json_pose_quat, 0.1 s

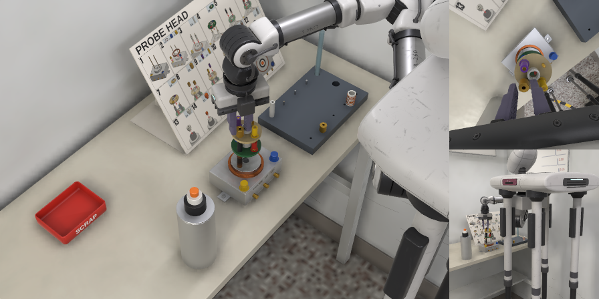R 598 65 195, 0 0 -100, -42 -91 0, 23. Base. Camera -97 766 1258, 48 -45 -76, -70 -72 -1
{"arm": {"position": [0.598, 0.065, 0.195], "rotation": [0.002, -0.976, 0.216, 0.001], "gripper": 0.023}, "base": [0.000, 0.000, 0.000]}

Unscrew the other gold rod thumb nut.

{"arm": {"position": [0.597, 0.064, 0.194], "rotation": [0.002, -0.887, 0.461, 0.001]}}
